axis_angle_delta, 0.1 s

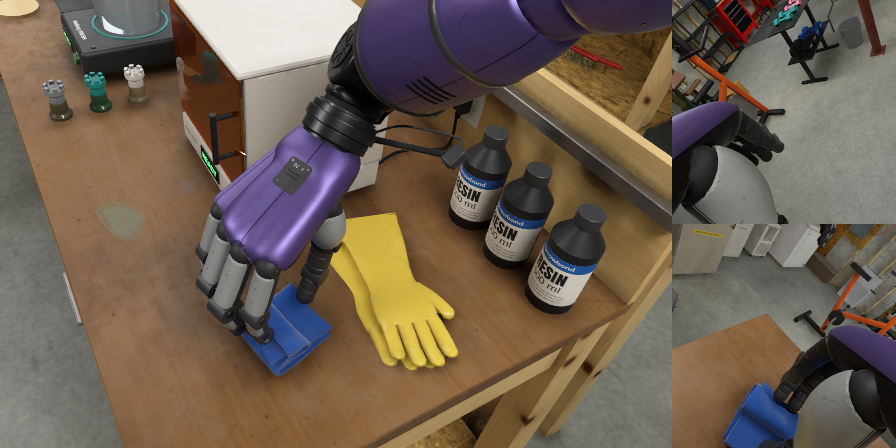R 577 -834 935, 2 3 -100, 46 89 4, 60, tips 26 39 218, 37 125 220, 7 126 219, -22 126 213, -48 129 191. L 768 -15 1038, 0 0 -100, -100 0 0, 168, tips 26 19 216, 37 -182 218, 7 -183 219, -22 -184 213, -49 -181 180. Camera 432 -368 1582, 13 -70 -70, -96 -26 8

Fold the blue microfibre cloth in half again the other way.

right position: -1.8 -2.8 0.1; rotation: 0.03 0.80 -0.60 0.2; gripper: 5.9; thumb: 0.0 -0.1 0.0; index: 0.0 0.1 0.0; middle: 0.0 -0.1 0.0; ring: 0.0 0.0 0.0; little: 0.0 0.0 0.0
left position: 0.0 0.0 0.0; rotation: 0.33 -0.94 0.13 0.1
